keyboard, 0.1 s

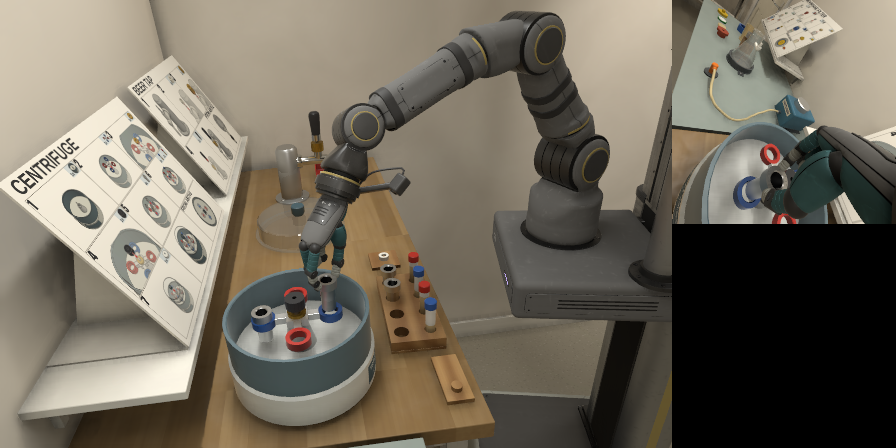R -48 391 569, -1 100 0, -65 -1 -76, 14, tips 13 21 104, 12 57 105, 6 37 53. Base. Camera 563, -4 47 88, 100 9 0

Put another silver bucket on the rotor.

> f3 x14
